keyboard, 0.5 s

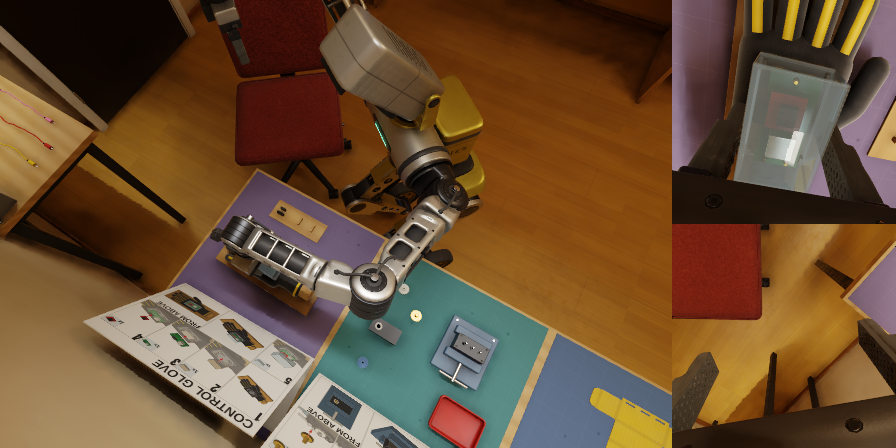R -286 648 723, 0 100 0, 32 0 -95, 110. L -253 904 250, 0 100 0, 53 0 85, 55. Base. Camera 1778, -7 93 36, 100 8 0

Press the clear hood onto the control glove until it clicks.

L> f2 z21
